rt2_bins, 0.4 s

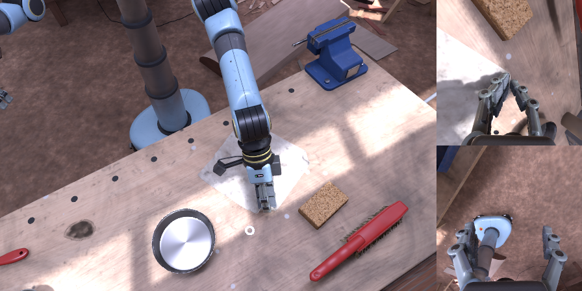R 515 -241 980, 0 0 -100, 0 -100 0, 104. L 610 629 907, 41 27 -87, 88 16 46, 3. Camera 880 651 1626, -49 -22 -85, -28 96 -9

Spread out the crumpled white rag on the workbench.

0 128 128 128 128 128 128 0 128 128 127 128 127 128 241
